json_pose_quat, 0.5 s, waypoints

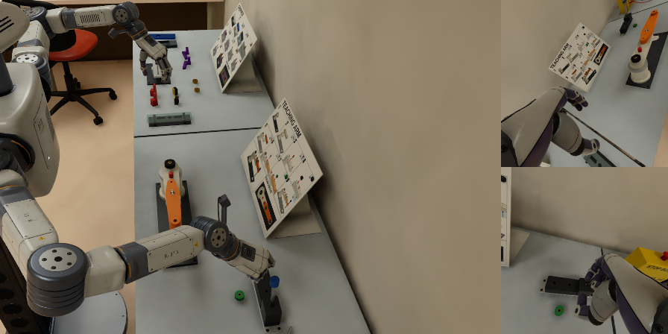R 624 -358 174, 6 27 -96, 95 -31 -3, 14, tips 17 26 106, 17 67 107, 6 43 74, -10 40 66, -22 39 59. L 421 410 306, 0 0 -100, -82 58 0, 65, tips 15 -7 125, 24 -87 126, 7 -87 126, -10 -41 66, -22 -39 60. Base. Camera 430 -1038 1119, 18 73 -65, 98 -20 6
{"right": {"position": [0.624, -0.358, 0.174], "rotation": [0.092, -0.803, -0.580, -0.104], "gripper": 0.014, "thumb": [0.017, 0.026, 0.106], "index": [0.017, 0.067, 0.107], "middle": [0.006, 0.043, 0.074], "ring": [-0.010, 0.040, 0.066], "little": [-0.022, 0.039, 0.059]}, "left": {"position": [0.421, 0.410, 0.306], "rotation": [0.001, 0.461, -0.887, 0.001], "gripper": 0.065, "thumb": [0.015, -0.007, 0.125], "index": [0.024, -0.087, 0.126], "middle": [0.007, -0.087, 0.126], "ring": [-0.010, -0.041, 0.066], "little": [-0.022, -0.039, 0.060]}, "base": [0.000, 0.000, 0.000]}

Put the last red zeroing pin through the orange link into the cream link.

{"right": {"position": [0.687, -0.458, 0.153], "rotation": [0.111, -0.832, -0.522, -0.153], "thumb": [0.017, 0.027, 0.106], "index": [0.017, 0.068, 0.107], "middle": [0.005, 0.043, 0.074], "ring": [-0.010, 0.040, 0.067], "little": [-0.021, 0.040, 0.059]}, "left": {"position": [0.421, 0.410, 0.305], "middle": [0.007, -0.087, 0.125], "ring": [-0.010, -0.041, 0.065], "little": [-0.021, -0.039, 0.059]}}
